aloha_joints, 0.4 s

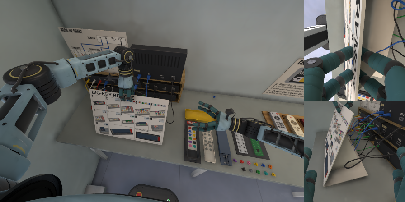R joints 64 63 -106 88 13 48 135, 475 -162 1035, 27 95 -17, 96 -28 0, 112, tips 19 -66 131, 19 66 131, -19 67 131, -19 -66 131. L joints 83 31 -94 68 -82 94 37, 513 194 1051, -29 0 -96, 96 0 -29, 0, tips 19 6 130, 19 -7 130, -19 -8 128, -19 5 131. Torso joints 856. Base. Head 9 52. Camera 129 11 1550, 61 9 -79, 15 -99 0
[1.457, 0.550, -1.647, 1.194, -1.435, 1.636, 0.647, 0.00, 0.019, 0.006, 0.130, 0.019, -0.007, 0.130, -0.019, -0.008, 0.128, -0.019, 0.005, 0.131, 1.109, 1.099, -1.846, 1.534, 0.227, 0.833, 2.349, 1.00, 0.019, -0.066, 0.131, 0.019, 0.066, 0.131, -0.019, 0.067, 0.131, -0.019, -0.066, 0.131, 0.856, 0.000, 0.000, 0.000, 0.150, 0.900]

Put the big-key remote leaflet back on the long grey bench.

[1.449, 0.500, -1.647, 1.098, -1.439, 1.635, 0.604, 0.00, 0.019, -0.009, 0.121, 0.019, 0.020, 0.112, -0.019, 0.016, 0.113, -0.019, -0.023, 0.112, 1.108, 1.098, -1.846, 1.533, 0.227, 0.834, 2.349, 1.00, 0.019, -0.066, 0.131, 0.019, 0.066, 0.131, -0.019, 0.067, 0.131, -0.019, -0.066, 0.131, 0.856, 0.000, 0.000, 0.000, 0.150, 0.900]
